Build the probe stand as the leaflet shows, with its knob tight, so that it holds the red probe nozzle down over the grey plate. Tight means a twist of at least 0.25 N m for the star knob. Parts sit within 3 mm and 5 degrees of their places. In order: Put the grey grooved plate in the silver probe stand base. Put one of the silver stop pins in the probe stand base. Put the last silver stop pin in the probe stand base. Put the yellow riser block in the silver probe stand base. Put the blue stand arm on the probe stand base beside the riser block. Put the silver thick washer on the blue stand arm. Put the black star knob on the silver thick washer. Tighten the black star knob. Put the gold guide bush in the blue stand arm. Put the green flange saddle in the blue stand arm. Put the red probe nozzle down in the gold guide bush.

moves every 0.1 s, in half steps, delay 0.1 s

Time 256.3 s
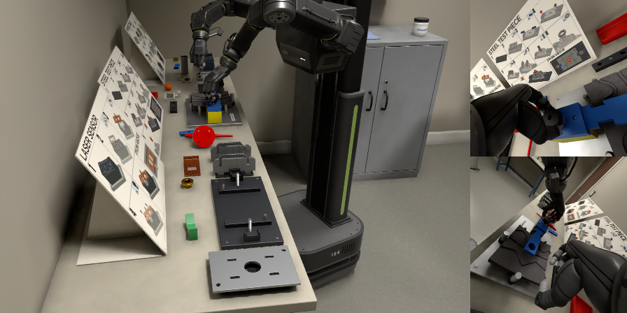C528 R466626679499600500492500400020t513517590i514562592m505537562r492534555l482533550e495577769 L479635622500600500587501549031t514482604i516438605m504438605r489445602l476443592e532548579

L504498496500518500500e507518474
L504498496500520500500
L504498496500520500500
L504498496500522500500
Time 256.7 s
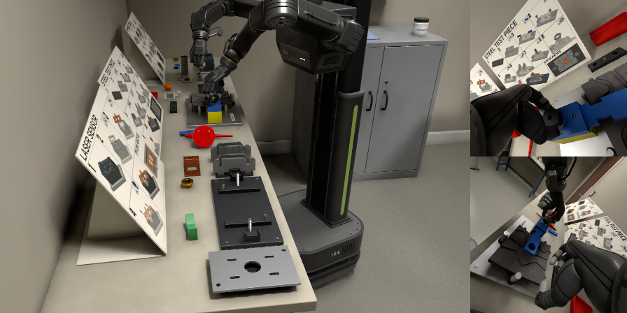C528 R466626678499600500492500400020t513517590i514562592m505537562r492534555l482533550e496577769 L479634622500600499590501543031t514482604i516438605m504438605r489445602l476443592e533551575

L504498496500522500500
L504498496500522500500
L504498496500520500500
L504498496500518500500
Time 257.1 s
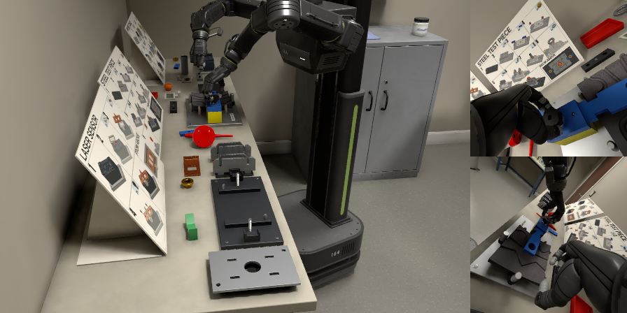C528 R466626678499600500492500400020t513517590i514562592m505537562r492534555l482533550e496577769 L479634622500600499595500532031t514482604i516438605m504438605r489445602l476443592e534551573

L504498496500516500500
hold
hold
hold
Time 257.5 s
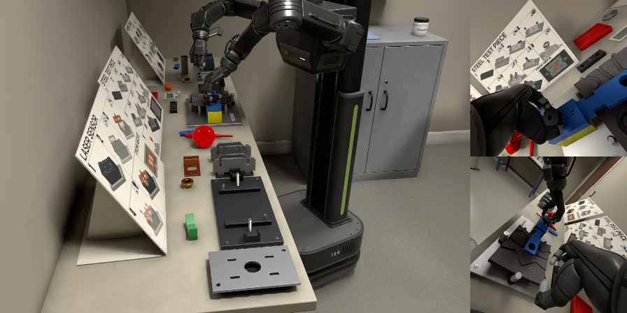C528 R466626678499600500492500400020t513517590i514562592m505537562r492534555l482533550e496577769 L479634622500600499597500524031t514482604i516438605m504438605r489445602l476443592e535552571

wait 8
L504498498500500500500
hold
hold
hold
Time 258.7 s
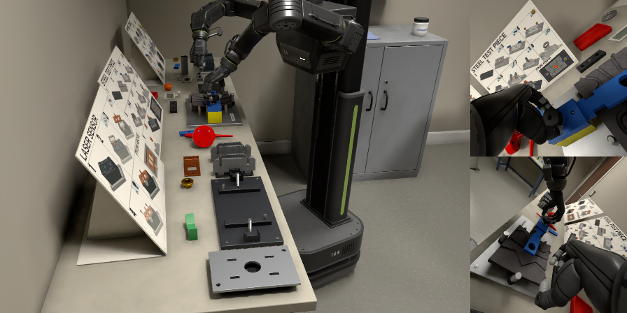C528 R466626678499600501492500400020t513517590i514562592m505537562r492534555l482533550e496577769 L479634622500600500597500524031t514482604i516438605m504438605r489445602l476443592e535552571

Lt497475492i501517496m501509497
Lt499496500i501503500m500502500
Lt500501500i500499500m500499500r500499500l500499500
Lt499501500i499499500m500499500r500498500l500498500
L503500500t498501500i499498500m500498500r500497500l500497500
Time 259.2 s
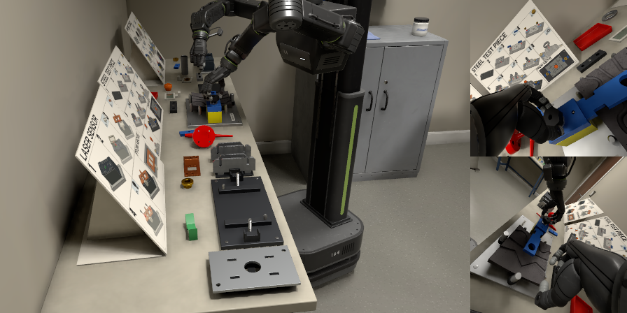C528 R466626678499600501492501400020t513517590i514562592m505537562r492534555l482533550e496577769 L479634622500600500597500524035t516484605i516436606m503437606r489445602l476443592e535551571

Lt499502500i499498500m500498500r500496500l500496500
Lt498509499i500493499m500493499r500489500l500489500
Lt498513499i501488499m500488499r500485500l500484500
Lt498510500i502490500m500490500r500485500l501488500
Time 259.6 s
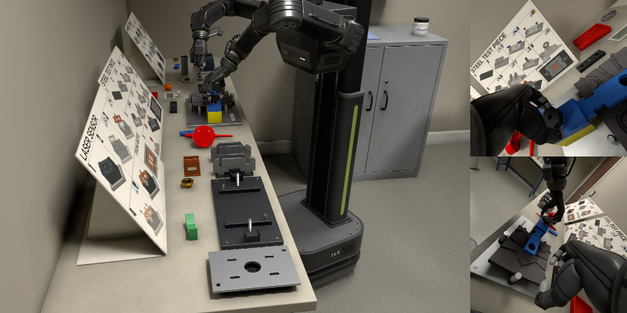C528 R466626678499600501492500400020t513517590i514562592m505537562r492534555l482533550e496577769 L479634622500600500597500524044t514489604i515431605m503432605r489437602l476435592e535552571

Lt499505500i502496500m500495500
Li501501500l501498499
Lt500499500m500501500
L504494498l500499500
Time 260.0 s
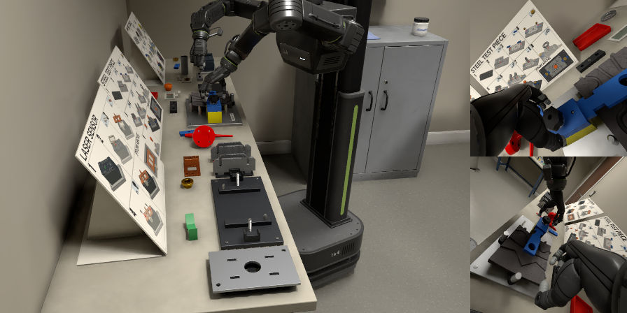C528 R466626678499600501492501400020t513517590i514562592m505537562r492534555l482533550e496577769 L479635622500600500597500524058t513496604i517425605m503425605r489425602l477425592e535552571

L504484498500502500500l500501501
L503468497t500504500i500496500m500496500r500496500l500497499
L503450497l500496498
L503446497
